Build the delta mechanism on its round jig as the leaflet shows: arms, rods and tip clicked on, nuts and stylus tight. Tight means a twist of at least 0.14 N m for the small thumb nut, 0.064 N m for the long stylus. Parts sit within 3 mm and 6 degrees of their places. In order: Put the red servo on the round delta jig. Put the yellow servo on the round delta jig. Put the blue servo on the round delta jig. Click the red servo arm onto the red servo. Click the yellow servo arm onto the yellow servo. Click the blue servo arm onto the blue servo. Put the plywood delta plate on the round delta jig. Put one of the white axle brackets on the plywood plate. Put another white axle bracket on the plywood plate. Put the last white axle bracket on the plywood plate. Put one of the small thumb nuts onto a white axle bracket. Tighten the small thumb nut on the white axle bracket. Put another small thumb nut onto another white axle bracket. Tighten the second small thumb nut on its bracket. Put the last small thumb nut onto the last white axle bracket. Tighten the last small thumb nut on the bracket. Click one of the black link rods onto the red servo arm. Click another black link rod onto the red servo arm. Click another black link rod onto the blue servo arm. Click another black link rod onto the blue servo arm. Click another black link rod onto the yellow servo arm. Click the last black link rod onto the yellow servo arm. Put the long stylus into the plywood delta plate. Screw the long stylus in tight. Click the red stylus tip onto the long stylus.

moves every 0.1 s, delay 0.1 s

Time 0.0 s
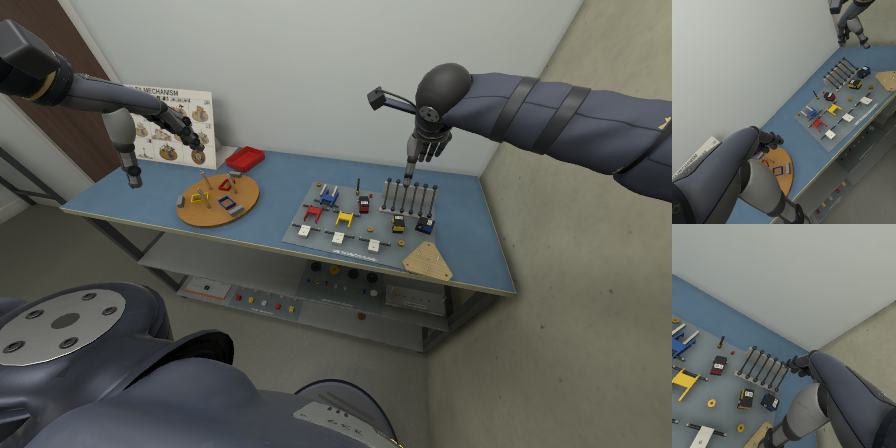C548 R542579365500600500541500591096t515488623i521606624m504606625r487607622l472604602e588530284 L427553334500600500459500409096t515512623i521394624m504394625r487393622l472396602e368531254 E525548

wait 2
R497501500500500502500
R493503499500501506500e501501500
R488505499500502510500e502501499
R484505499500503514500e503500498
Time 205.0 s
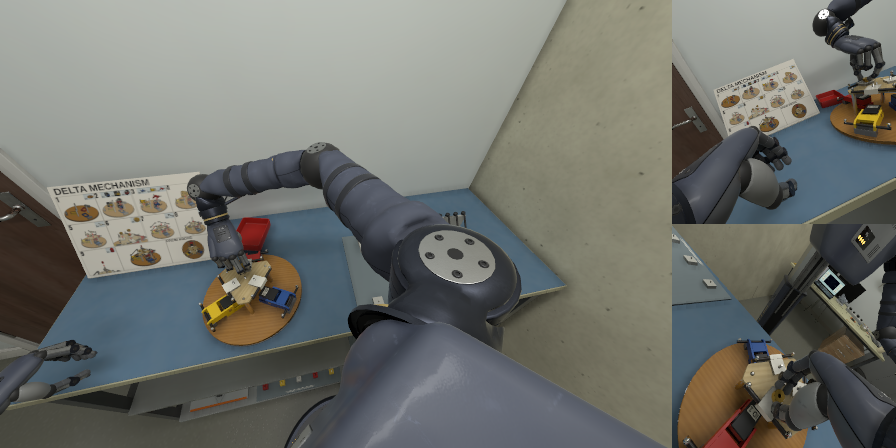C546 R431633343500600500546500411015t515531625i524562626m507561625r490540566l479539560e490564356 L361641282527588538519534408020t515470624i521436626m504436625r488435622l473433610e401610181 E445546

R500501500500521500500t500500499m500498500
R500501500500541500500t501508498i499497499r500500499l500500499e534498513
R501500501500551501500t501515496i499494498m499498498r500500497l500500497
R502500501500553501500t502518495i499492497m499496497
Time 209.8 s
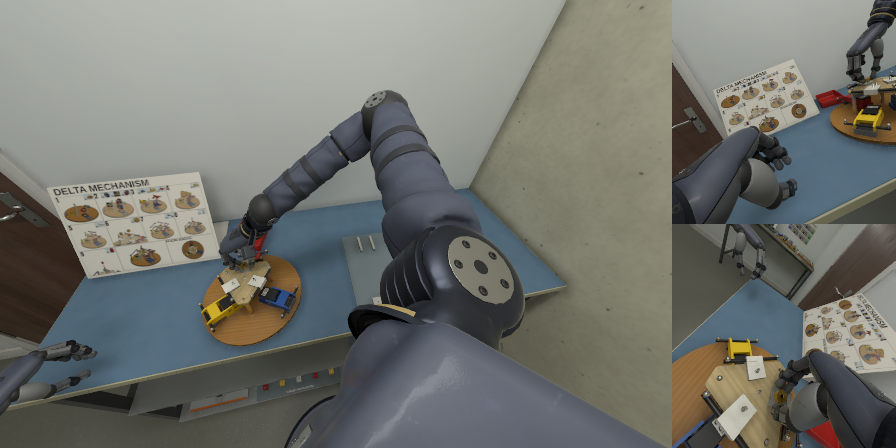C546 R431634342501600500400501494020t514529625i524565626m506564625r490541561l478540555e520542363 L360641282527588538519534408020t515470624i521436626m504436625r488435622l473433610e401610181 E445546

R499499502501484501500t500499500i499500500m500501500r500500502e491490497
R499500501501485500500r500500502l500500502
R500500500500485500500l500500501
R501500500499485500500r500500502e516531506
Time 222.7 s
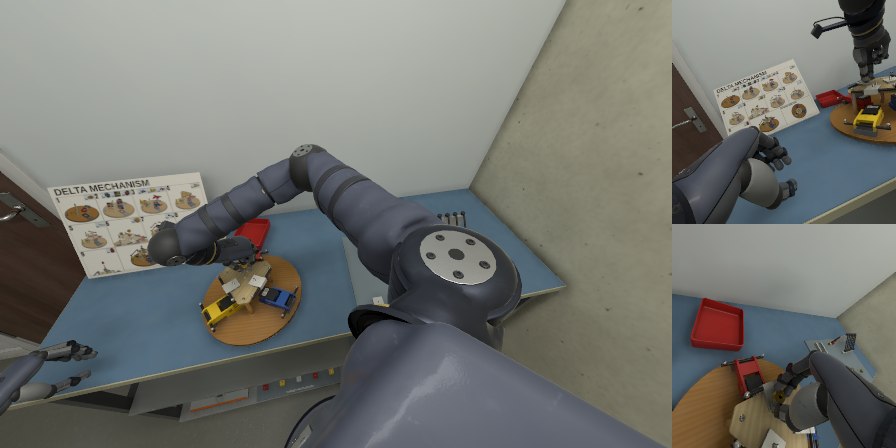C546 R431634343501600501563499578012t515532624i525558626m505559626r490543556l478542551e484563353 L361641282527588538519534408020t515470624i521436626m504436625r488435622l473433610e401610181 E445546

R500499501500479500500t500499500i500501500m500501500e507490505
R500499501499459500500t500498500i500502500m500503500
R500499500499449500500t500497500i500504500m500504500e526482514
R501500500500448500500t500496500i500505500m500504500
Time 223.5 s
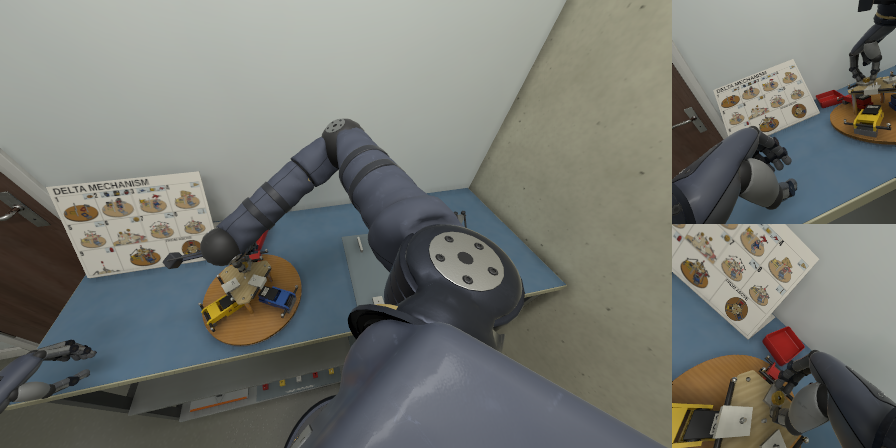C546 R431634343501600501459499591023t515526625i525565626m505564626r490543556l478541551e502553361 L360640282527588538519534408020t515470624i521436626m504436625r488435622l473433610e401610181 E445546

R501500500499448500500i499499499m501500499r500500504l501499503
R501499500499449500500t500501500r500500504
R501500501499456500500r500500502l500500502e519484500
R499500501499464500500r500500502
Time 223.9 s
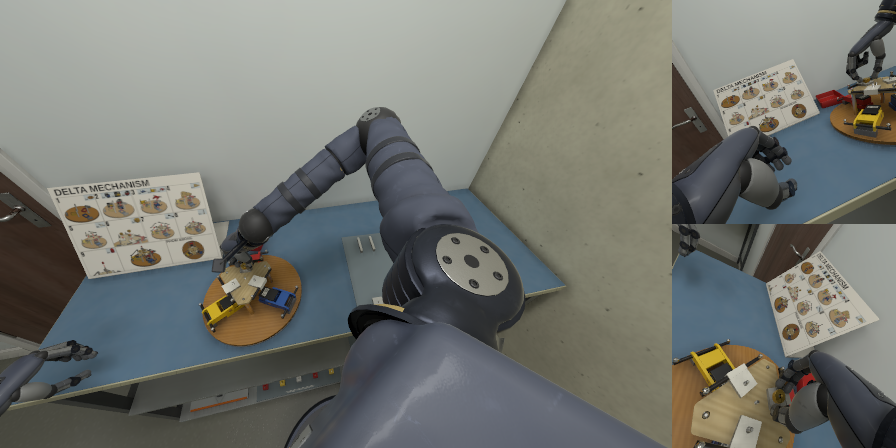C546 R431634342502600501407501536021t515528625i524565625m506565625r490542562l479540556e519549364 L360641282527588538519534408020t515470624i521436626m504436625r488435622l473433610e401610181 E445546

R499500500499468500500r500500502
R499499500499474500500l500500502
R499498501500481501500r500499501e484477494
R499499502500485501500r500499501e496496499
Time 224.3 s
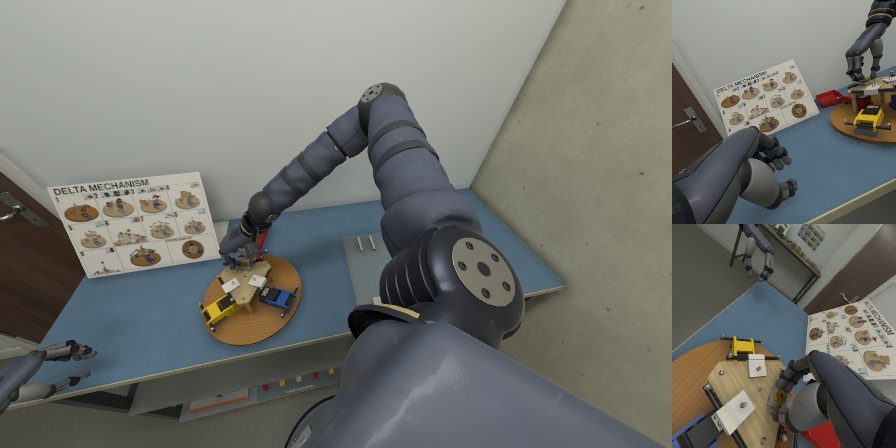C546 R432634342501600501401501489021t515529625i524565625m506565625r490542565l478540558e517538362 L361641282527588538519534408020t515470624i521436626m504436625r488435622l473433610e401610181 E445546

R500500501500486500500
R501501500500485500500
R501501500500484500500
R500500500500484500500e512529504
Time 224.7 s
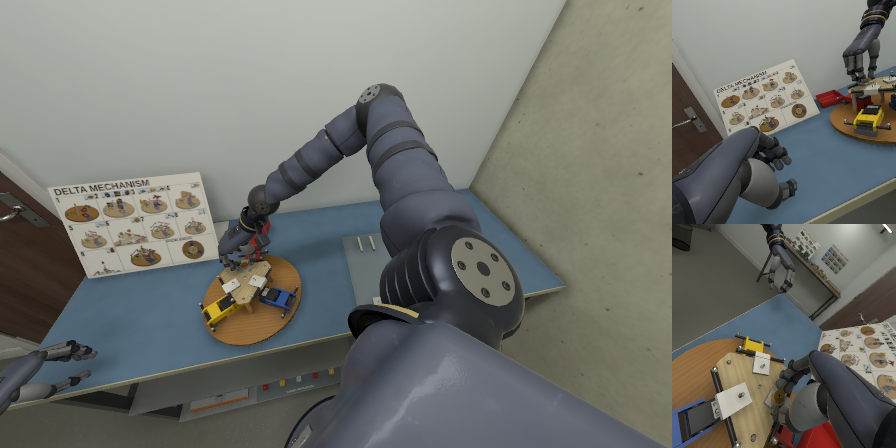C546 R431634343500600501406501467021t515529625i524565625m506565625r490541566l478540559e518541363 L361641282527588538519534408020t515470624i521436626m504436625r488435622l473433610e401610181 E445546

R500499500500478499500e507534503
R500500500500468499500e499538501 Le500500500
R500500500499460500500
R500500500499454500500
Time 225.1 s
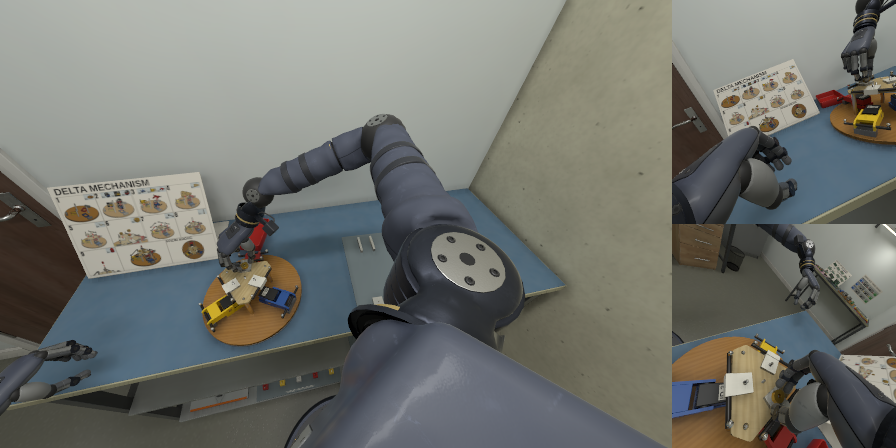C546 R431634343501600501423502437021t515529625i524565625m506565625r490541566l478540559e520555364 L360641282527588538519534408020t515470624i521436626m504436625r488435622l473433610e401610181 E445546

R499500500500450500500
R499500499500448500500
R499500499500447499500e451504487
R500500500500447499500
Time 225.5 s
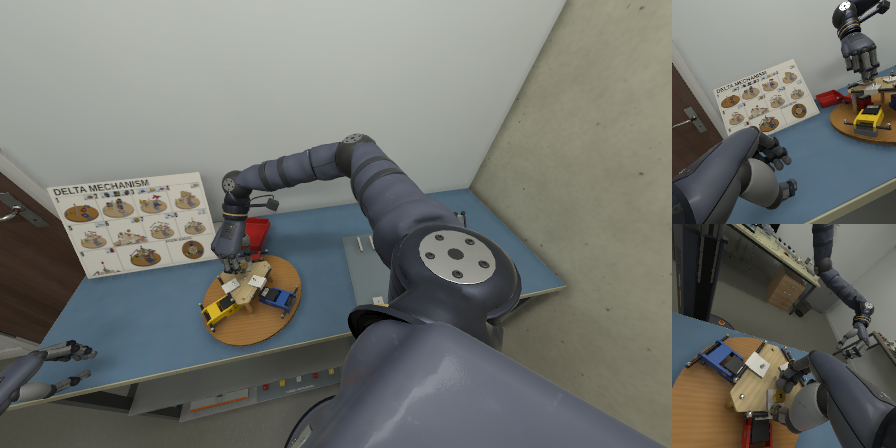C546 R431634343500600500484500401021t515529625i524565625m506565625r490541566l478540559e506563361 L361641282527589538519534408020t515470624i521436626m504436625r488435622l473433610e401610181 E445546

R500499500501452499500
R500500500501471499500
hold
hold
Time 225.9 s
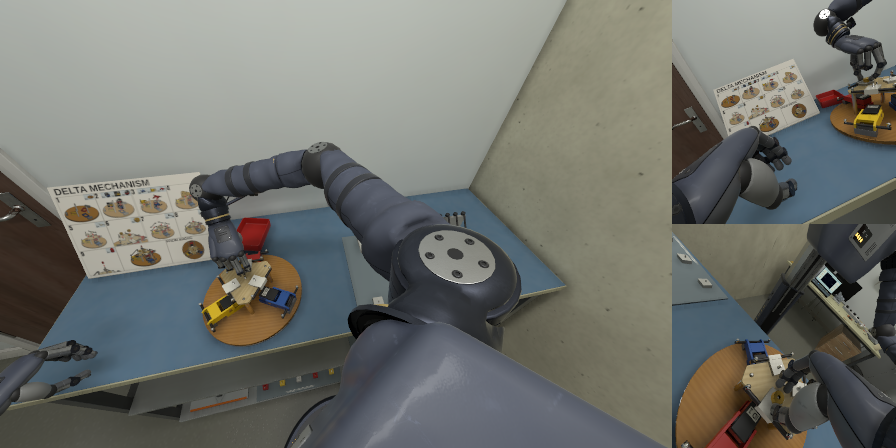C546 R431634343500600500546500411021t515529625i524565625m506565625r490541566l478540559e490564356 L361641282527588538519534408020t515470624i521436626m504436625r488435622l473433610e401610181 E445546

hold
hold
Rt500506500i500497501m500496501
hold
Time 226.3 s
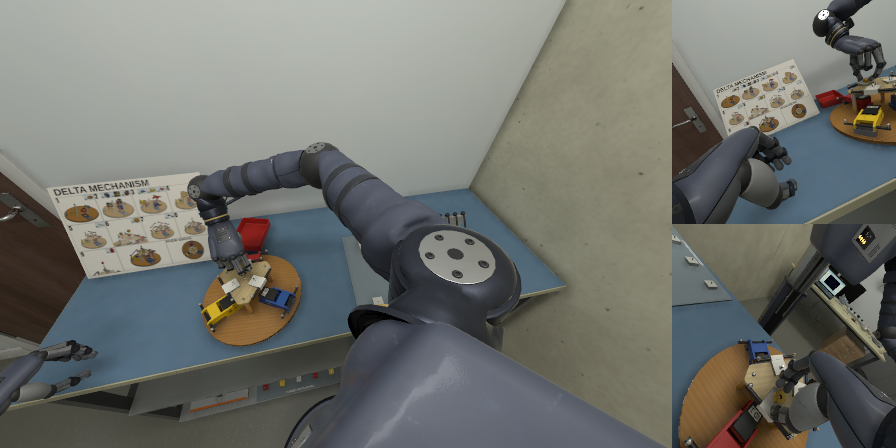C546 R431634343501600500547500412021t515529625i524565625m506565625r490541566l478540559e489564356 L360641282527589538519534408020t515470624i521436626m504436625r488435622l473433610e401610181 E445546

R500501500t500506500i500496500m500495500
R500501500500503500500t500500499i500493499m500499499e502498501
R501501500500521500500t500503499i500498499m500498499e516497507
R500501500501541500500t501513496i499495498m500494497r500500499l501500499
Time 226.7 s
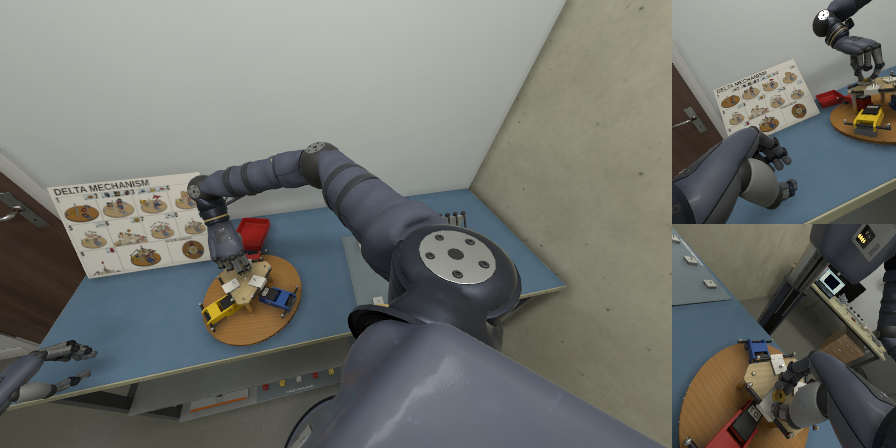C546 R431634343501600500545500411015t515532625i524561626m506561626r490541566l478540559e490563356 L361640282527588538519534408020t515470624i521436626m504436625r488435622l473433610e401610181 E445546

R500500501501550501500t502522493i498492497m499491496r500500497l501500497
R501500501500552501500t504527490i498488496m499488495e548496514
R501500500500552501500t504525490r500500497
R500500500500551501500r500500497l501501498e543489508
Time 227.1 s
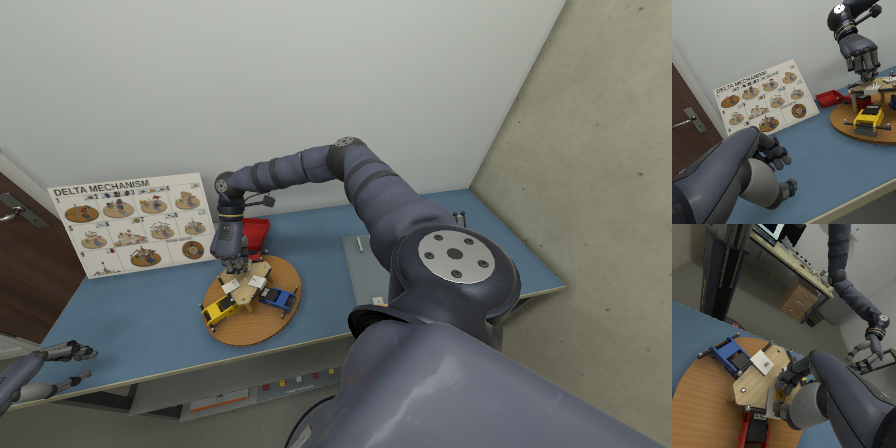C546 R431634343501600501479502402011t514534624i524561625m506560625r490540563l479540557e506562361 L360641282527588538519534408020t515470624i521436626m504436625r488435622l473433610e401610181 E445546

R500500499500546501500l501501498
R500500500500541501500r500500497l500501498e525483503
R500500500500537501500
R499500500501531501500i497487495r500501497l500500498
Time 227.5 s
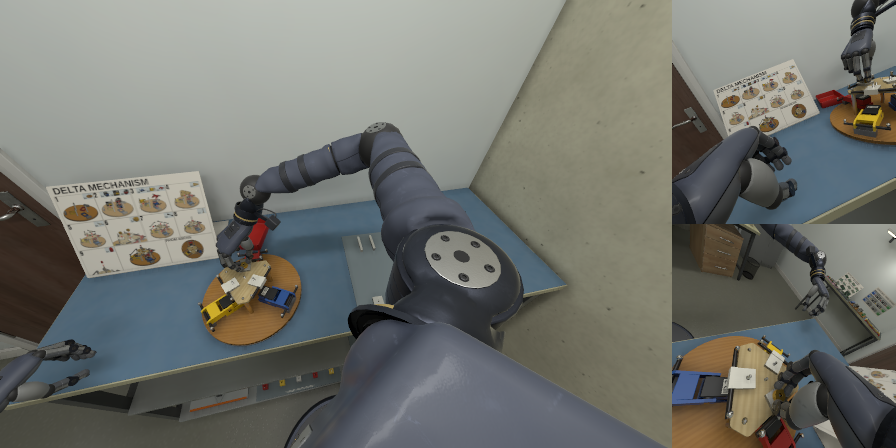C546 R431633343501600501421501439011t515535624i525560625m506560625r490541560l479541555e521555364 L360640282527588538519534408020t515470624i521436626m504436625r488435622l473433610e400610181 E445546

R499500499500527500500
R500500499500526500500r500501498l500501498e504495500
R500500499500527500500e509510501
R500500500500530500500
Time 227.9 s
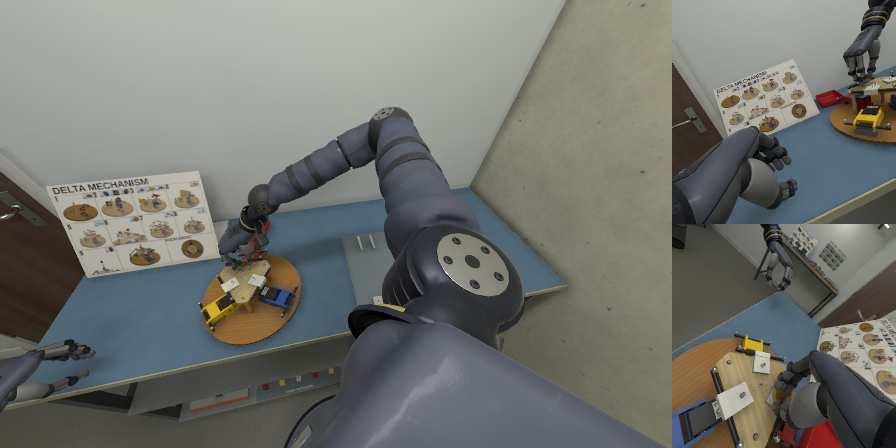C546 R431633343501600501403501477011t514534624i524560625m506560625r490541558l478541553e524550364 L360640282527588538519534408020t515470624i521436626m504436625r488435622l473433610e401610181 E445546

R500500500500532500500t505525490r500501499l500500499
R499500500501534500500
R499500501501541500500
R499500501500547501500
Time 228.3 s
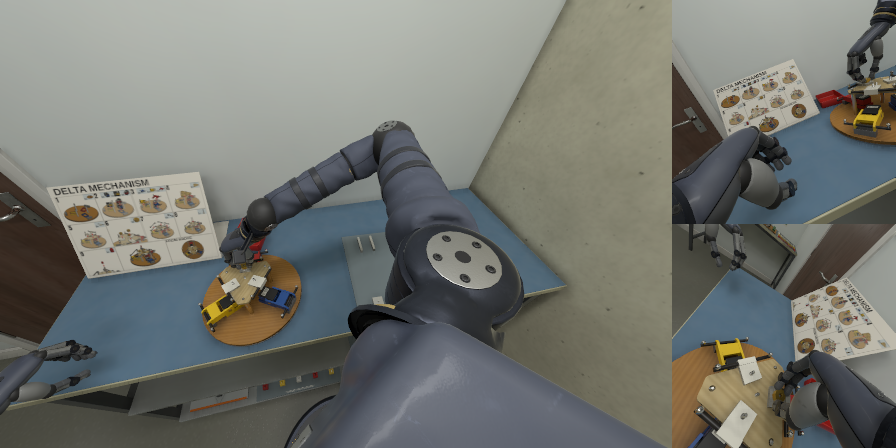C546 R431634343501600501403501523011t515534624i524560625m506560625r490542557l478542551e525557364 L360641282527588538519534408020t515470624i521436626m504436625r488435622l473433610e401610181 E445546

R499500501501551501500e466515497
R499500501501552500500
R499500501501553499500e452512491
R499500501501549499500
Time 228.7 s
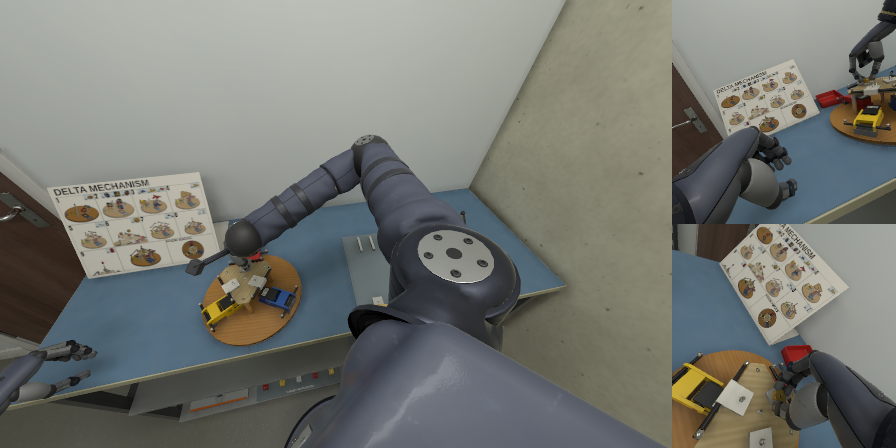C546 R431634343499600500442500582011t515534624i524560625m506559625r490542556l478541551e513564363 L360641282527589538519534408020t515470624i521436626m504436625r488435622l473433610e401610181 E445546

R499500501501531499500
R500500501500512499500
hold
Rt508525490r500501499
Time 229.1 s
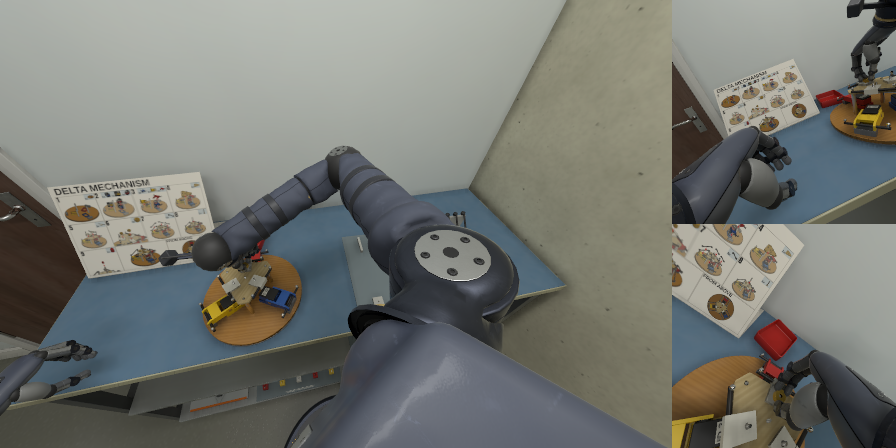C546 R431634343500600501485499599011t513534624i524559625m506560625r490542556l478541551e501567360 L361641282527588538519534408020t515470624i521436626m504436625r488435622l473433610e401610181 E445546

R500500502500504499500
R500500502500524499500
R500500502500544500500e469505488
R500501501500553499500e460491485
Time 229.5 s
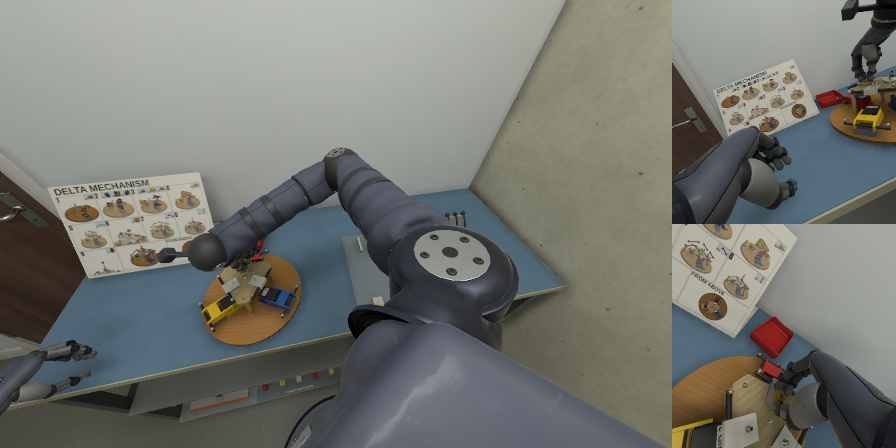C546 R431634343500600501500499600011t514534624i524559625m506560625r490543556l478541551e498569358 L360641282527588538519534408020t515470624i521436626m504436625r488435622l473433610e401610181 E445546

R500500501500552499500e463481486
R501499501500534499500
hold
Rt511525490i497490496m499487494
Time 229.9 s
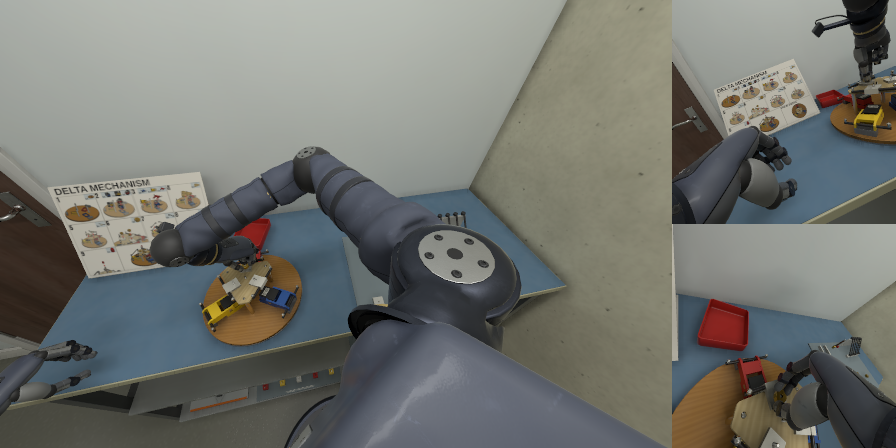C545 R431634343500600501561499579010t512534624i524558625m506561626r490543556l478541551e486565353 L361641282527588538519534408020t515470624i521436626m504436625r488435622l473433610e401610181 E445546

hold
Rt509519493i498493497m500490496
R502500501500501499500t503507498i500497499m501497499
Rt499499500i501500500m501501500
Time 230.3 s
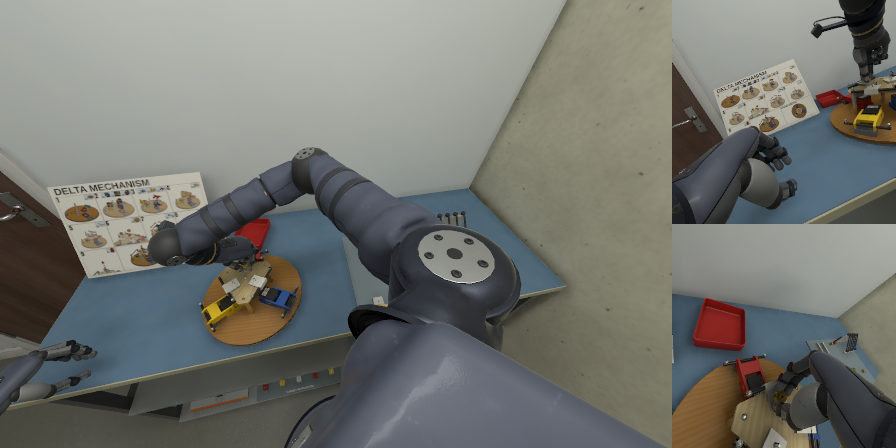C546 R431634343500600501562499578011t512534624i523558625m505561625r490543556l478541551e485565353 L361641282527588538519534408020t515470624i521436626m504436625r488435622l473433610e401610181 E445546

Rt499498500i500502500m500502500
R501500500t500498500i500504500m500504500
Rt501498500i500504500m500504500
Rm500502500
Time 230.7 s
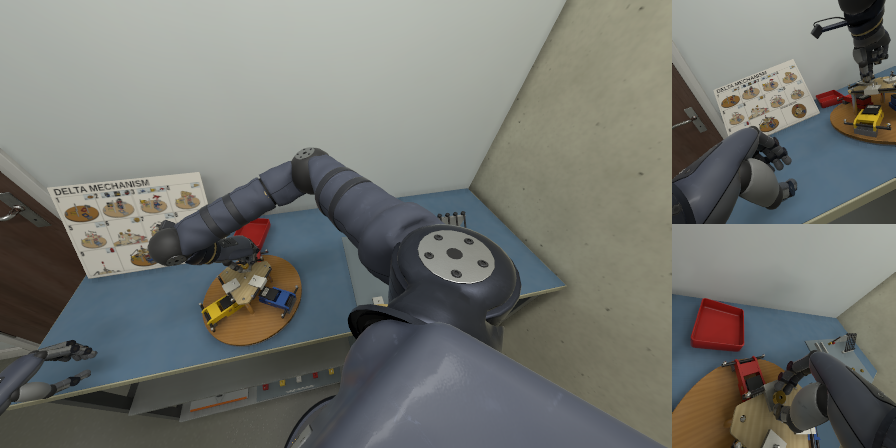C546 R431634343500600501563499578017t511530624i524560625m506563625r490543556l478541551e485565353 L361641282527588538519534408020t515470624i521436626m504436625r488435622l473433610e401610181 E445546

Rt501499499i500501500
Re499496500
R500499500t501499500i500501500r500499502l500499501
R500498500500496500500t502500501r500498506l501498505e499488501
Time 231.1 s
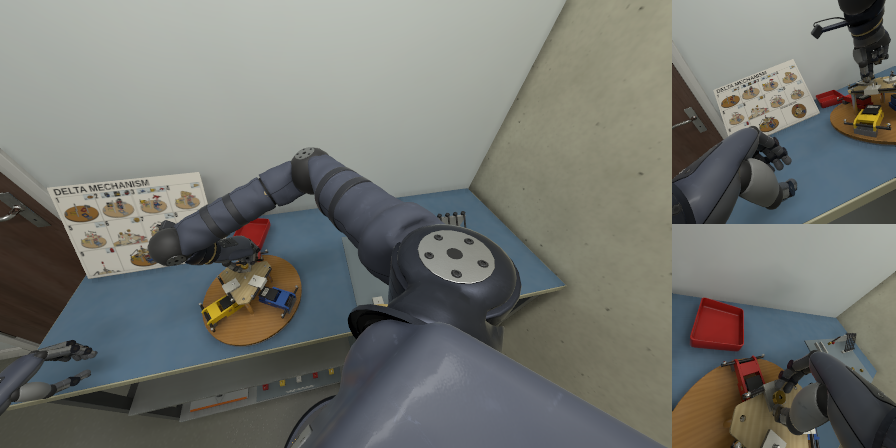C546 R431634343500600501563499578020t512529624i524562625m506565625r490543556l478541551e484564353 L361641282527588538519534408020t515470624i521436626m504436625r488435622l473433610e401610181 E445546

R500499500500477500500i500502501r500498504l500499504e505480505
R500499500500457500500t502501500r500497505l501499503
R501499500500448499500r500498504l500500502
R501499500499446499500t501500500i499500500
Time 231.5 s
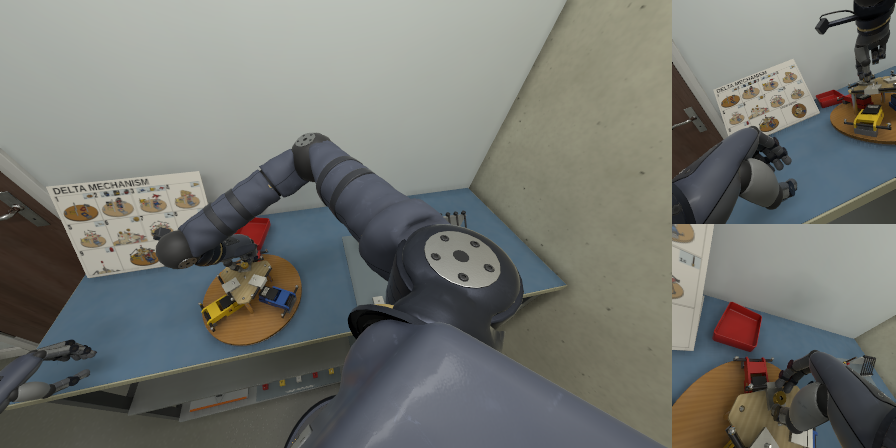C546 R431633343500600501534499594021t514529625i524564625m506565625r490541561l478540555e488557355 L361640282527588538519534408020t515470624i521436626m504436625r488435622l473433610e401610181 E445546

R501499500499446500500l500500502
R501500500500450500500r500501501
R500500500500469500500r500501501l500500502
R500500500500489501500r500501501
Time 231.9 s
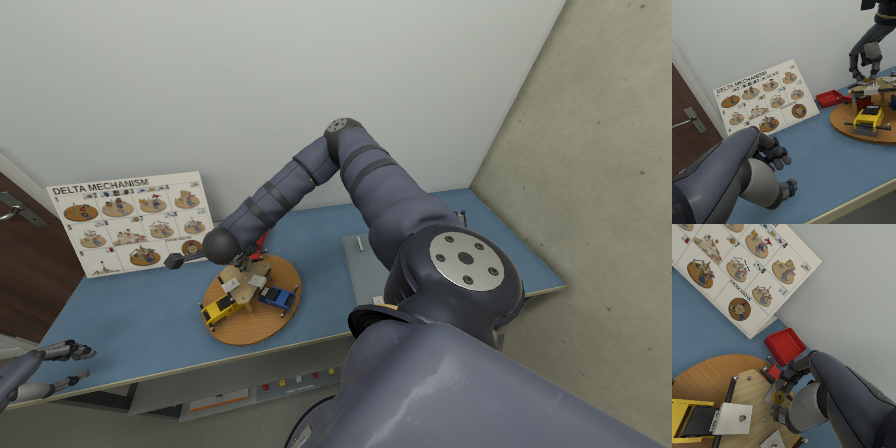C546 R431633343501600501457500590021t515529625i523565625m506565625r490539564l478540557e503553361 L360640282527588538519534408020t515470624i521436626m504436625r488435622l473433610e401610181 E445546

Rr500500501
Rl501499501
R500500500t500505500i500496500m500496500r500500501
R500500500499500500500i500495500m500495500
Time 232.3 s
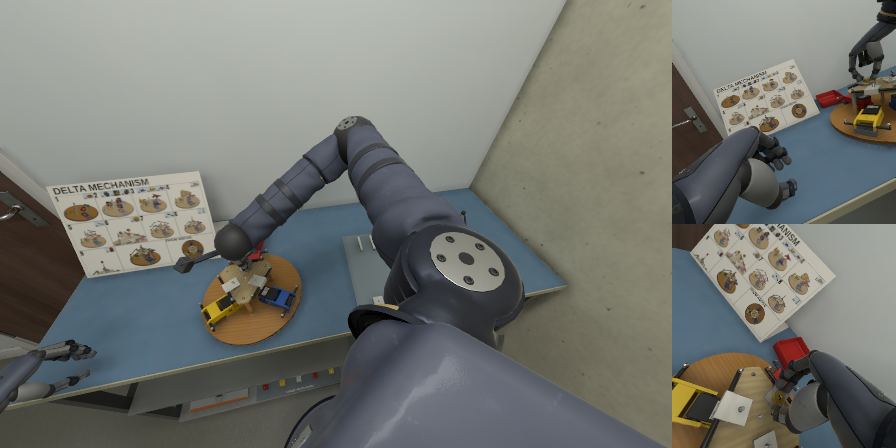C546 R431633343500600501449499586021t515529625i523564625m506565625r490540565l478539559e507553362 L361640282527588538519534408020t515470624i521436626m504436625r488435622l473433610e401610181 E445546

R500501500498500500500t500503500i500495500m500495500e500497500
Rt500500499i500495500m500495500
Rt501507498i500497499m500497499
Rt502520494i499492497m500493496r500501498l500501498
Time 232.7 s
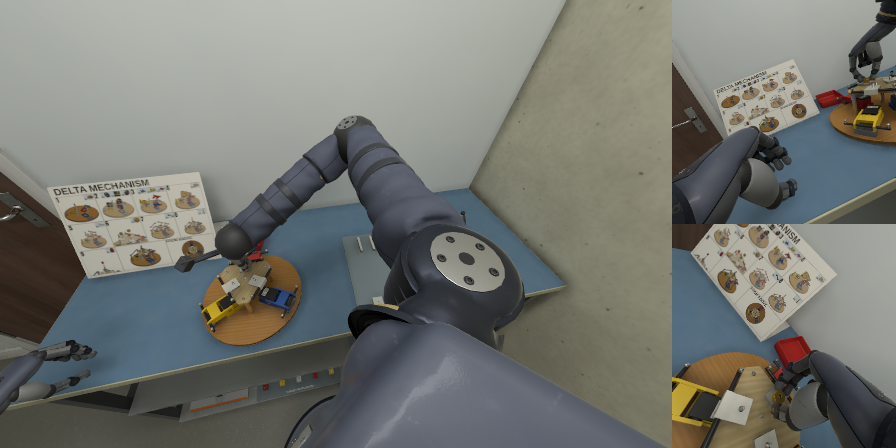C546 R431634343500600499449501586015t515530625i524560626m506560626r490540566l479539559e506553362 L360641282527588538519534408020t515470624i521436626m504436625r488435622l473433610e401610181 E445546

Rt504531489i498488495m499489494r500500497
Rt503528489l501500497
R499500500t503527489m499488495r500500497l501500497
Ri497487495m500488494r500500497
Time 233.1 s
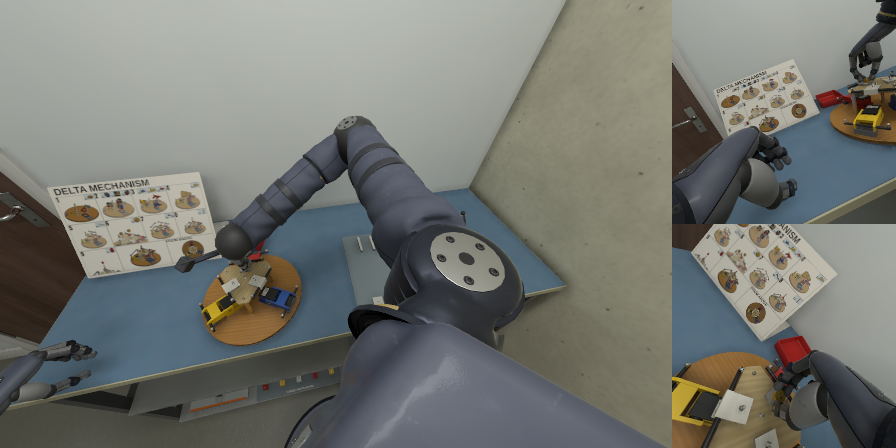C546 R431634343500600499449501586011t515533624i524559625m506559625r491540564l479540557e506553362 L361641282527588538519534408020t515470624i521436626m504436625r488435622l473433610e401610181 E445546

R499500501500504500500t504528488i497486495m500487494l500500498
R499501501500523500500t505530487i497485494m500486493r499500497l500500498
R499501501500543500500l500500498e464511489
R499501501500553499500r500501497l500501498
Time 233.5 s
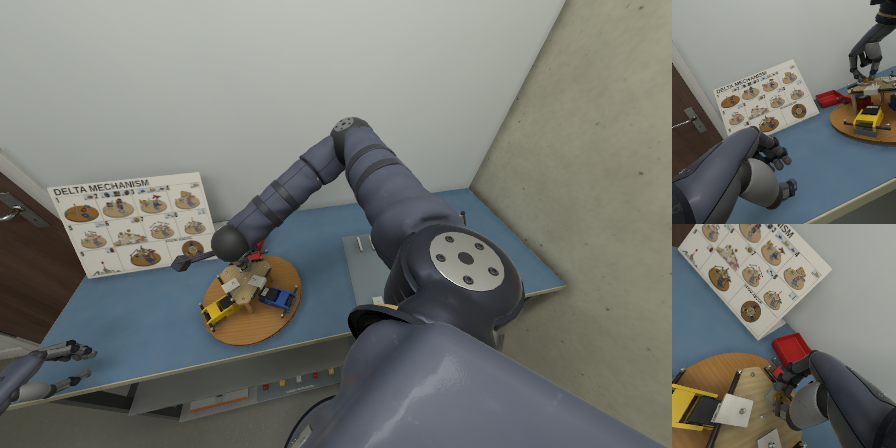C546 R431634343500600499461501592011t513533624i524558625m506559625r491540560l479539554e503554361 L360641282527589538519534408020t515470624i521436626m504436625r488435622l473433610e400610181 E445546

R500501501500555499500i496487495l500501498e462515484
R501501501501555499500t511530486i496489495m499484492r500501498
R502501500501551499500t515530487r499501498l500501499e474514486
R502501499500532499500t519529487m499482491l500501499
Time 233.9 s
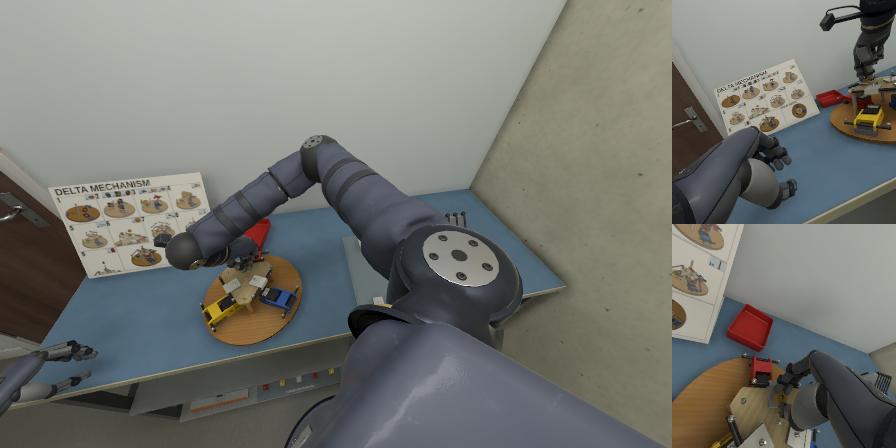C546 R431635343500600500539500592008t505535623i524555624m507561625r490541558l479541552e488561355 L361641282527588538519534408020t515470624i521436626m504436625r488435622l473433610e401610181 E445546

R502501499500512500500
Rt521526488m498481490r500502499
Rt510523490i498490496m497485493
R500504499499500499500t509523490
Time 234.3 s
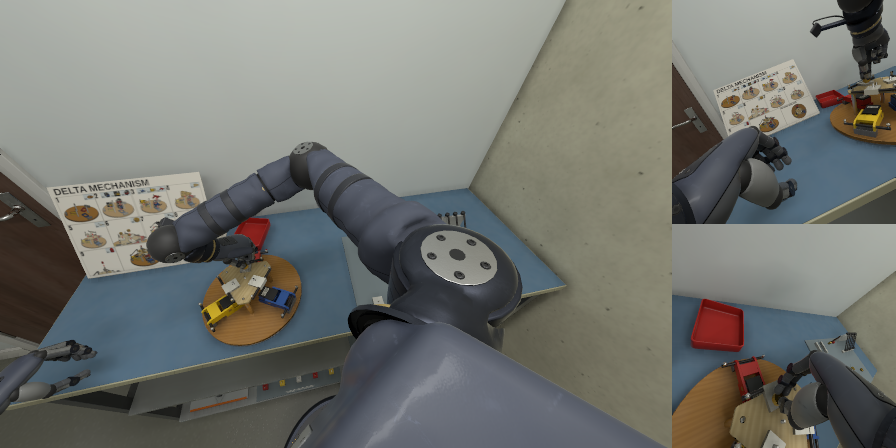C546 R431633343500600500564500577000t508541621i523554623m507559625r490542556l478542551e484562353 L360640282527588538519534408020t515470624i521436626m504436625r488435622l473433610e401610181 E445546

Rt508515494i499495498m501491496r500499502l500499501
Rt507500500i500504500m501500499r500498506l501499503
Rt507489503i501510502m501506501r500499506l501498507
Rt507487503i501512502m501507501r500499505l500499505
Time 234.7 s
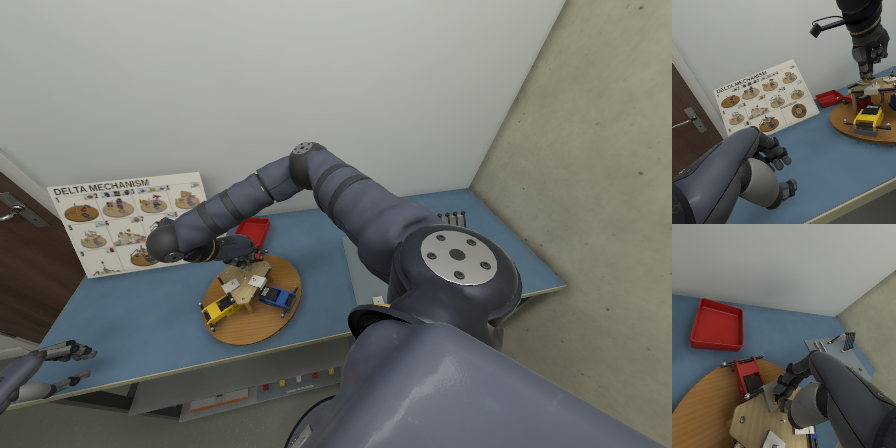C546 R431633343500600500564500577000t509541622i523554623m505558624r490542558l478541552e484562353 L360641282527588538519534408020t515470624i521436626m504436625r488435622l473433610e401610181 E445546

Rt507485503i501511502m501508501
Rt507484504i500505501m501503501r500500502l500500502
Rt508483503i500501500r500500502
Rt508482504i500499500m500499500r500500502
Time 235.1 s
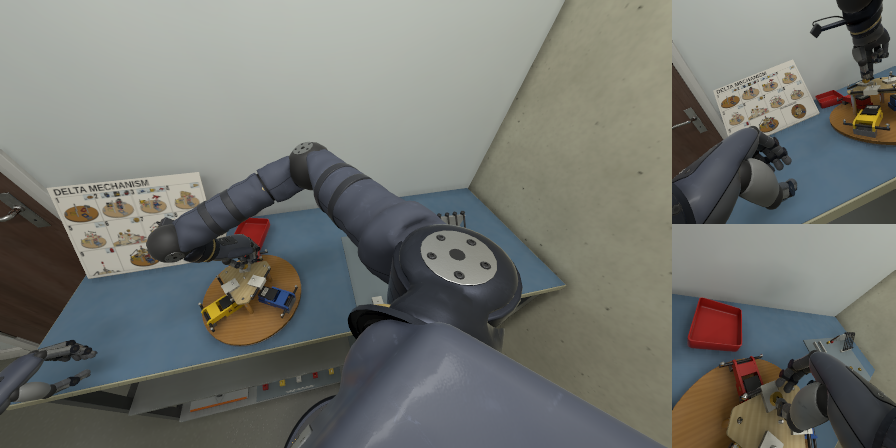C546 R431633343501600500564500577014t512537622i524566625m506566625r490541563l478540557e483562353 L360640282527589538519534408020t515470624i521436626m504436625r488435622l473433610e400610181 E445546

R497504499t508482504i500498500r500500502l501500501
R498504499500495500500t506484503e499493500
R499500500500477501500t498503500r500499501e506481505
R501498500500457501500t495509499
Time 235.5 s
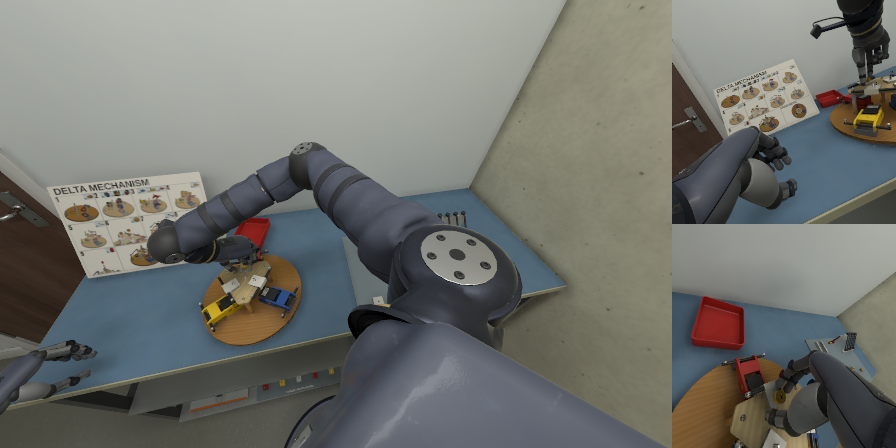C546 R431634343500600500562500579031t520519626i524565626m506565625r490541565l479539559e484561353 L361641282527588538519534408020t515470624i521436626m504436625r488435622l473433610e401610181 E445546

R502498500500448500500t495510499
R501499500500446500500
R501501500500446500500
R500500500500449501500e541489513
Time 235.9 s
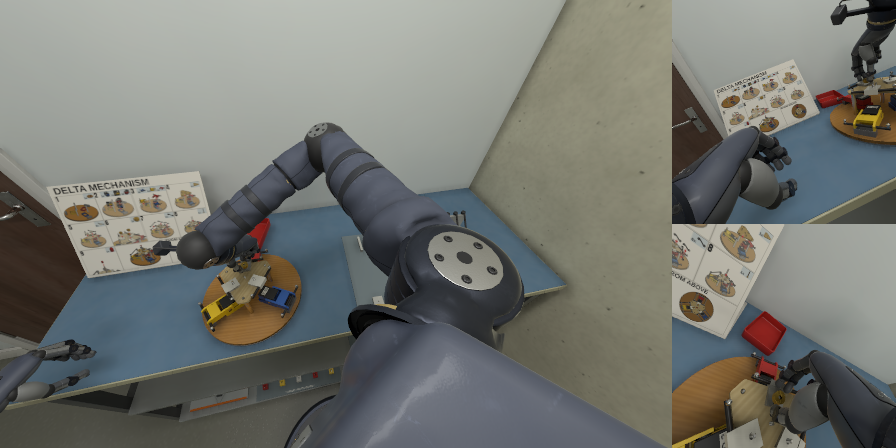C546 R431633343501600500495500600022t515528625i524565626m506565625r490540566l479539559e494554358 L360640282527588538519534408020t515470624i521436626m504436625r488435622l473433610e400610181 E445546

R500499499500468501500
hold
hold
R499500500500500500500
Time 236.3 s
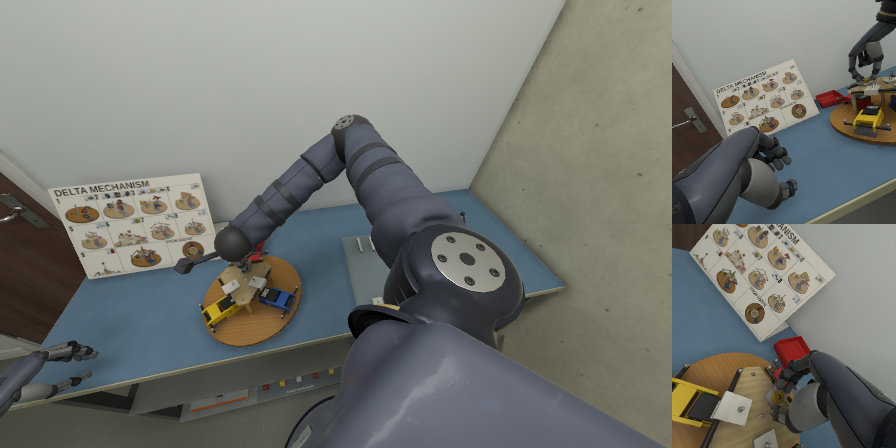C546 R431634342500600500449500586022t515528625i524565626m506565625r490540566l479539559e505552362 L360641282527588538519534408020t515470624i521436626m504436625r488435622l473433610e401610181 E445546

hold
hold
hold
hold
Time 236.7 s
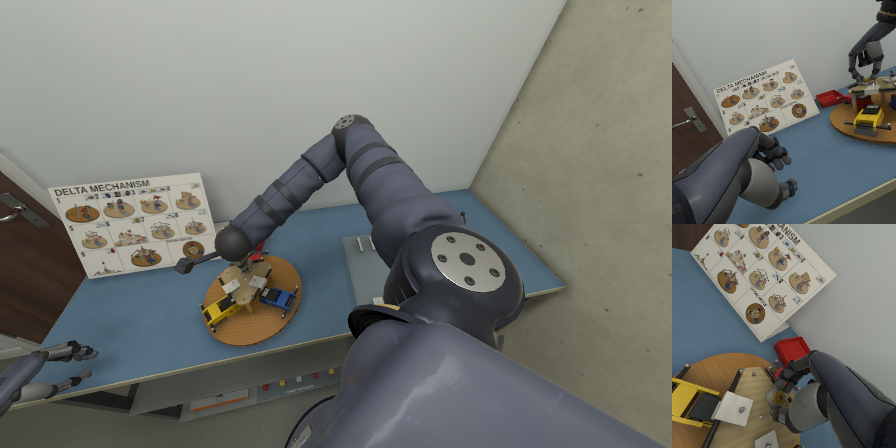C546 R431634343500600500449500586022t515528625i524565626m506565625r490540566l479539559e505552362 L361641282527588538519534408020t515470624i521436626m504436625r488435622l473433610e401610181 E445546

R500501501t500506500i500494500m500495500
R500502501
Rt500506500i500494500m500495500
Rt500500499i500494500m500495500
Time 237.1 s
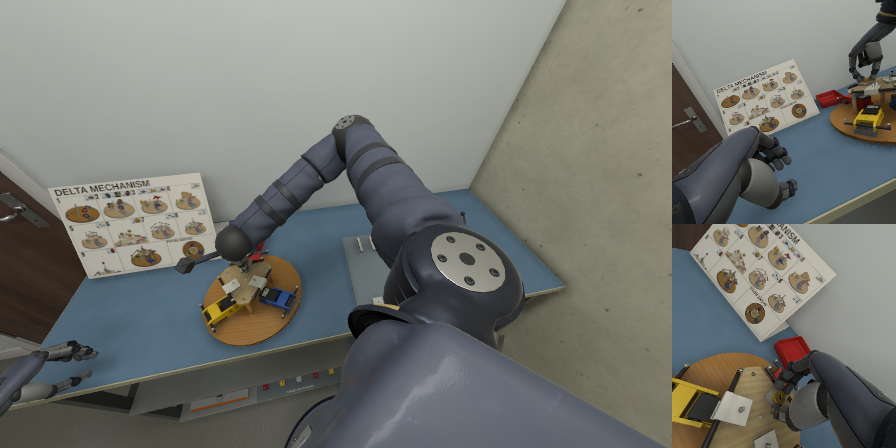C546 R431635343500600500449500586015t515531625i524561626m506562625r490540566l479539559e506553362 L361641282527588538519534408020t515470624i521436626m504436625r488435622l473433610e401610181 E445546

Rt501509498i499496499m500497499
Rt502521493i498491496m500492496r500501498l500500498
R501501500t503532487i497487494m499488493r500500497
Rt504534485i497485494m499487493l500500497
